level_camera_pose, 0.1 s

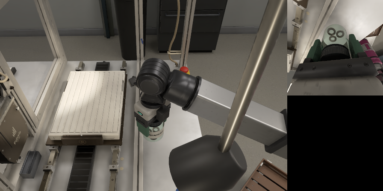R 19 549 422, 0 100 0, 71 0 71, 65. Camera 654, -1 71 70, 100 1 0
R505637355500600500571500571065

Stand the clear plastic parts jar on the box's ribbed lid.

R504637356500600500571500571055
